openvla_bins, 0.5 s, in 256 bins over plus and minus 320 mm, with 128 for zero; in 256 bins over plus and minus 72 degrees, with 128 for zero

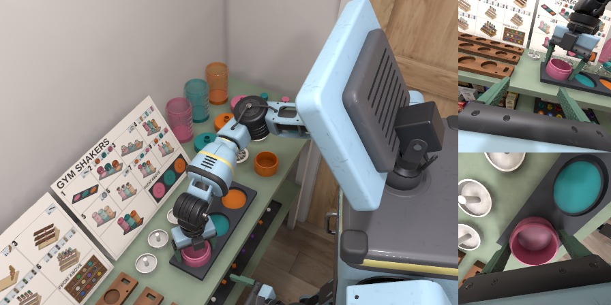R -96 284 1192, 0 68 74, 92 -30 27, 94. L -11 374 1077, -83 -13 55, 49 -65 58, 96. Base. Camera 1106, 0 -68 -74

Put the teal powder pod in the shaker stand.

128 123 123 128 128 128 242 128 128 128 128 128 128 223 128 128 128
